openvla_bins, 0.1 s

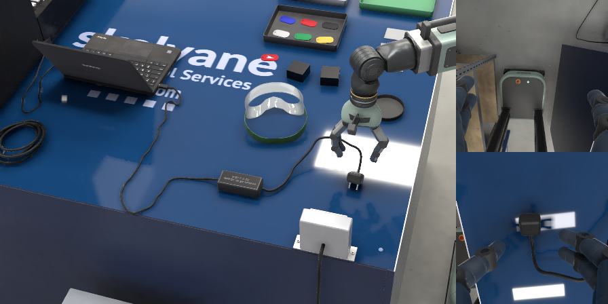R 304 2 1785, 2 78 62, -93 -22 31, 61, tips 0 -40 146, 12 38 146, -12 38 146. L 651 112 1389, 7 69 72, -95 -18 27, 126, tips 0 75 145, 12 -74 147, -12 -74 147. Camera 1401, -7 -69 -72

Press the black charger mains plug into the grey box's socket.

128 132 131 128 128 128 125 128 128 128 128 128 128 128 128 128 128 128 128 128 128 128 255 128 128 128 128 128 128 128 128 128
